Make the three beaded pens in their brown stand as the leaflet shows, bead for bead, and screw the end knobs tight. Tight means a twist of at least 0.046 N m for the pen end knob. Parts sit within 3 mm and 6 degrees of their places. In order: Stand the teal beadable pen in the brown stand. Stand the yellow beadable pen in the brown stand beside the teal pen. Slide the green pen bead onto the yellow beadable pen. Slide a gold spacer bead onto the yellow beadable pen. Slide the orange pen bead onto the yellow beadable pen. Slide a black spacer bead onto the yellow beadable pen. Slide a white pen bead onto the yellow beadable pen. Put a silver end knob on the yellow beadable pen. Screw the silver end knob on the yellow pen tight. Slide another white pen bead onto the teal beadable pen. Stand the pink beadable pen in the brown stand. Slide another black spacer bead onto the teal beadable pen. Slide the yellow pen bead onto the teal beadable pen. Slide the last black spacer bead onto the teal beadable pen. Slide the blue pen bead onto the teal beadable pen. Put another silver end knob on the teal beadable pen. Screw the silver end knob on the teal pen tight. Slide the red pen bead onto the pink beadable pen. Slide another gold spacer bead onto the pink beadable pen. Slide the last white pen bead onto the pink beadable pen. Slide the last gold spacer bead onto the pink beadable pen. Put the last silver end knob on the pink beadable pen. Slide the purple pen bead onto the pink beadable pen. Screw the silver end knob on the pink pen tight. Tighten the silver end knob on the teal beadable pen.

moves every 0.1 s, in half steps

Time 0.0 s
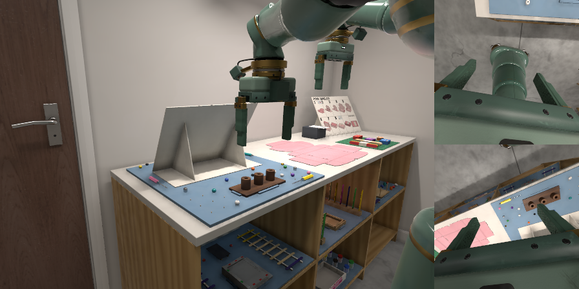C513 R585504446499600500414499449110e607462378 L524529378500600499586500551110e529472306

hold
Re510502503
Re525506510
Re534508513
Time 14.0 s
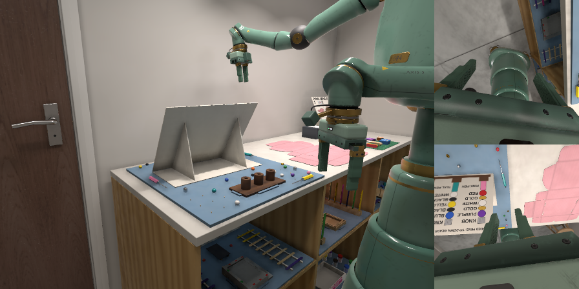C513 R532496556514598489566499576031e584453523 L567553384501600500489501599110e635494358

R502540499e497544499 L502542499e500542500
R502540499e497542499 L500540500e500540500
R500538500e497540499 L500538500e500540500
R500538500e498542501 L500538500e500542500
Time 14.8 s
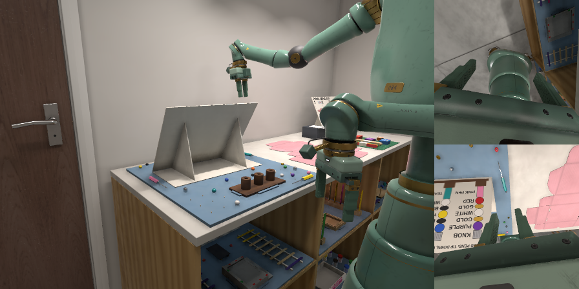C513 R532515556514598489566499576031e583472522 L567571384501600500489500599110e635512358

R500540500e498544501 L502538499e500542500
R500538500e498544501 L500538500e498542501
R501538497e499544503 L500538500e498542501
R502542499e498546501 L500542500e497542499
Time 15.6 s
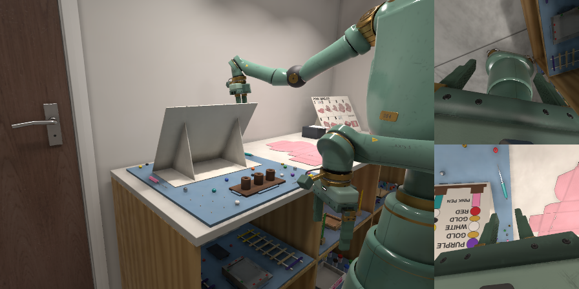C513 R532533556514598489566499576031e583492523 L568589384501600500489500599110e635530358

R500538500e500542506 L500538500e498542501
R500538500e503542508 L500538500e497542499
R502538499e503542509 L500538500e497542499
R502540499e504542511 L502540499e500542500
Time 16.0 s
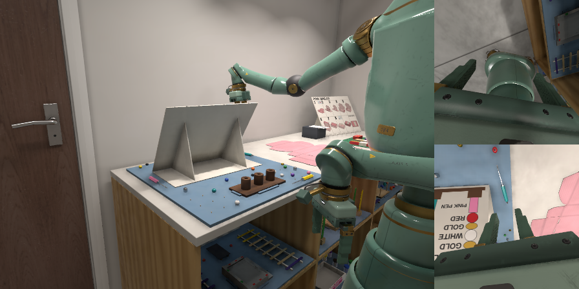C513 R532541556514598489566499575031e584501524 L568597384501600500489500599110e635539358

R502542499e504542511 L502542499e500542500
R500540500e504542511 L500540500e498542501
R500536500e505540513 L500538500e498542501
R502538499e505542513 L500540500e497542499
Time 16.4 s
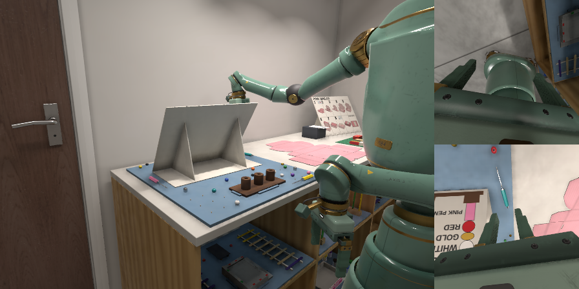C513 R532550556514598490566499576031e585510527 L568606384501600500489501599110e635548358

R502538499e505540513 L500538500e499542498
R502534499e505538513 L499532498e500542500
R500524500e506532517 L499524498e501540504
R500516500e505524513 L500518500e501530504
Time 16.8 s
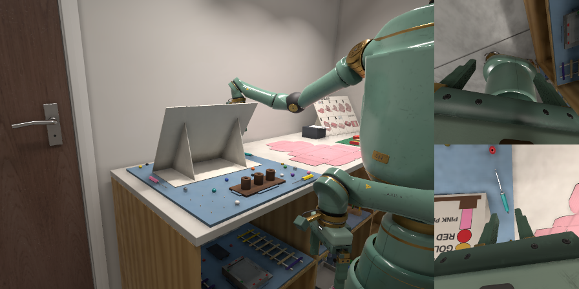C513 R532557556514599490566499575031e587519530 L567613384501600500489500599110e635556358

R502510499 L502510499
hold
hold
L500502500
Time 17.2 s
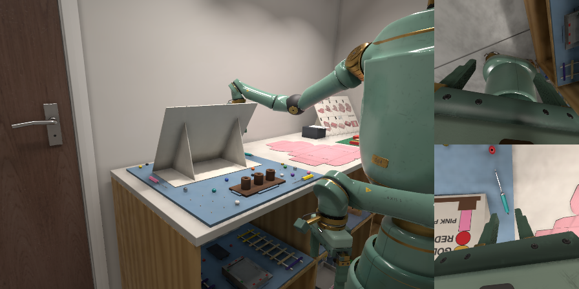C513 R532558556514599489566499576031e587520530 L568614384501600500489500599110e635558358

hold
hold
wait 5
R502504499
R501512497497500499500
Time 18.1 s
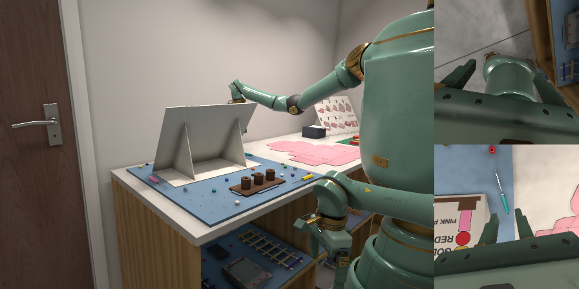C513 R532558556514598489566499576031e587520530 L567614384501600500489501599110e635558358

R501524496
R501532496497498497503
R503542490496498495500
R505546490496500495496
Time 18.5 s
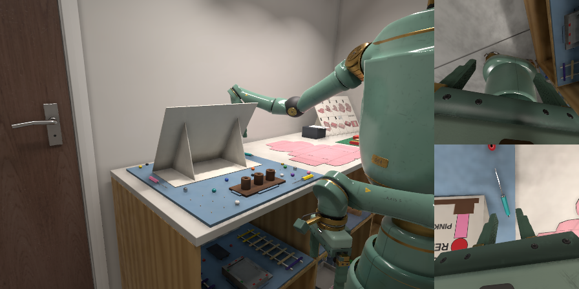C513 R532565554516598487565500576034e585523527 L567614384501600500489501599110e635558358

R504548488497500497500
R503546490497500497500
R501542491499498496500
R502536493499498496500
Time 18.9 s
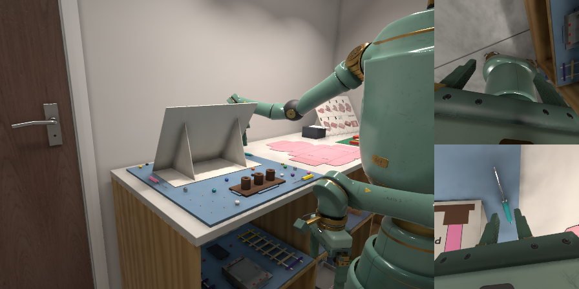C513 R533575552519597484565500576029e582526522 L567614384501600500489501599110e635558358

R502526495
R501514497499500498503
R501506497
R500500500500500500496
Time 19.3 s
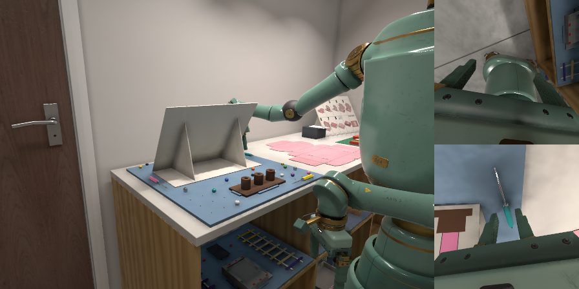C513 R533579552521596483564500577032e581526520 L567614384501600500489501599110e635558358

R500500500
hold
R500498500500500500506
hold
hold
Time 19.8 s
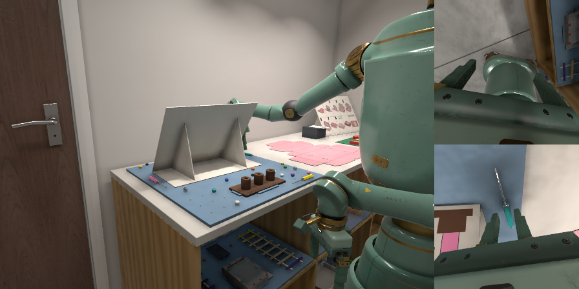C513 R533579552521596483564500577028e581526520 L567614384501600500489501599110e635558358

R502500499
hold
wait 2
R500502500
R502506499
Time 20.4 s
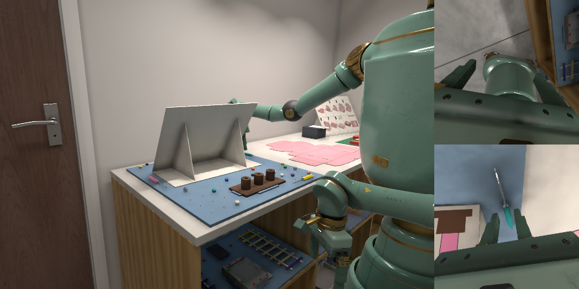C513 R533580552521596483564500577028e581526520 L567614384501600500489501599110e635558358

R502508499
R502508499501500502500
R500508500
R500510500
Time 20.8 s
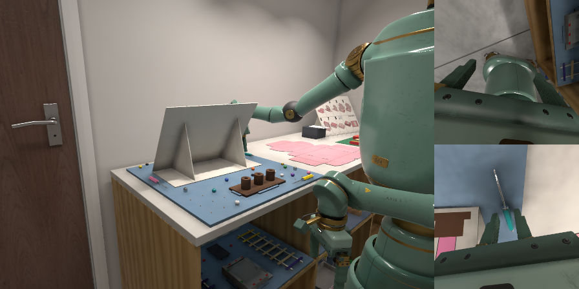C513 R533582552520597483564500577028e581527519 L567614384501600500489501599110e635558358

R500508500
R500506500
hold
hold
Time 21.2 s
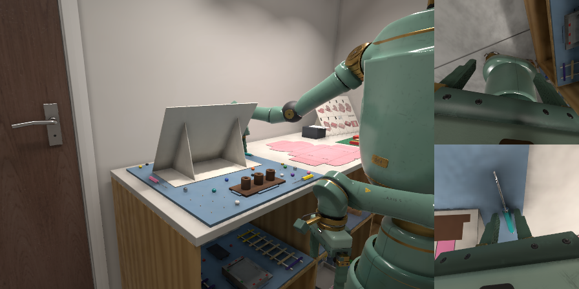C513 R533583552520597483564500576028e580527518 L567614384501600500489501599110e635558358

R502502499
hold
R500502500
R500502500
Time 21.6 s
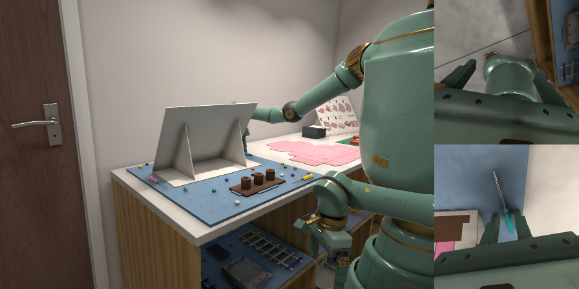C513 R533584552520597483564500577028e580527518 L567614384501600500489501599110e635558358

hold
R500502500
hold
R500500500
hold
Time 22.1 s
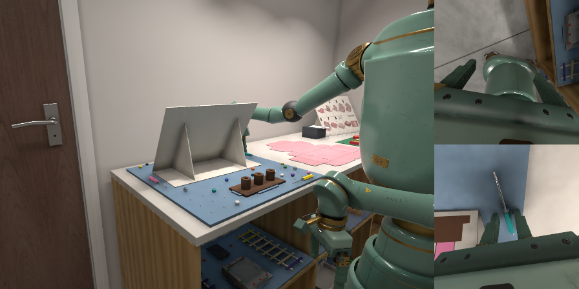C513 R533584552520597483564500577028e580526518 L567614384501600500489500599110e635558358

hold
hold
hold
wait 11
R500498500
